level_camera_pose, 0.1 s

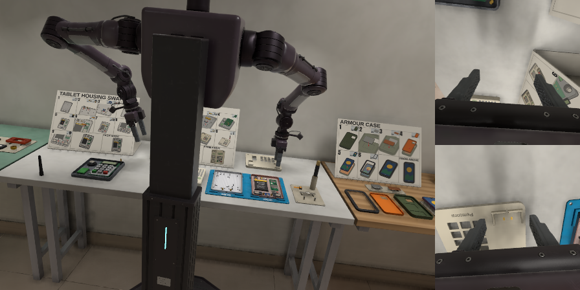R 357 577 1417, 0 100 0, -8 0 -100, 70. L -309 478 1335, 31 95 -2, 7 0 100, 88. Base. Camera 1400, 3 34 94, 100 -9 0
R589644604500600500492500400070 L423619584531595498507500600088 B500500500

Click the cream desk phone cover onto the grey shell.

R589646604500600500492500400067
